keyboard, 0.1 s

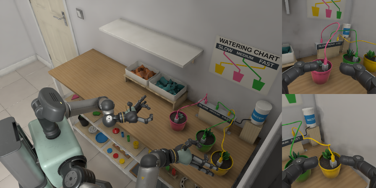R 262 869 555, 94 21 28, 28 0 -96, 34, tips 0 -27 129, 23 103 129, 0 25 131, -23 102 129. L 32 888 821, 97 0 24, 24 0 -97, 35, tips 0 27 129, 23 -103 129, 0 -25 131, -23 -103 129. Base. Camera 1107, -2 68 74, 100 3 0

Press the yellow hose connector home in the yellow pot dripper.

R> w1 q1
